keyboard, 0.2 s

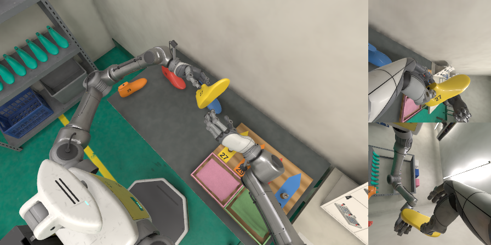R 74 645 296, -30 18 94, -78 -61 -13, 69, tips 12 9 134, 25 94 136, 6 95 135, -11 94 131. L 23 672 451, 36 -15 -92, -79 -57 -22, 15, tips 16 -35 133, 26 -66 135, 6 -67 135, -11 -64 131. Base. Camera 978, -7 91 40, 100 7 0

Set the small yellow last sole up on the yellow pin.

R> x1 thumb 0 -2 0 index 0 1 0 L> d6 r3 s14 k1 x14 thumb 0 0 1
